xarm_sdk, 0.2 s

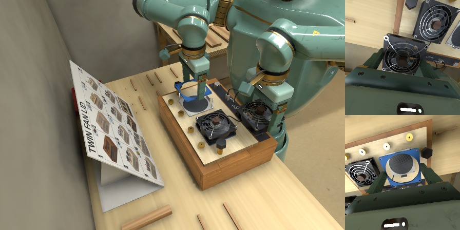R 417 -85 188, 0 -1 -100, -33 -94 1, 91. L 400 142 207, 0 0 -100, -34 -94 0, 91. Base. Camera 843 323 660, -44 -55 -71, -74 67 -6
right.set_servo_cartesian([417.4, -85.1, 187.8, 179.4, 0.0, -19.4])
right.set_gripper_position(701)
left.set_servo_cartesian([399.9, 142.3, 206.9, 180.0, 0.1, -19.6])
left.set_gripper_position(703)
base.move(0.0, 0.0, 0.0)

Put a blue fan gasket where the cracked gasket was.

right.set_servo_cartesian([416.0, -76.3, 172.3, 179.9, 0.1, -19.5])
right.set_gripper_position(624)
left.set_servo_cartesian([399.5, 142.0, 207.1, 179.9, 0.1, -19.6])
left.set_gripper_position(626)
base.move(-0.1, -0.1, 0.0)
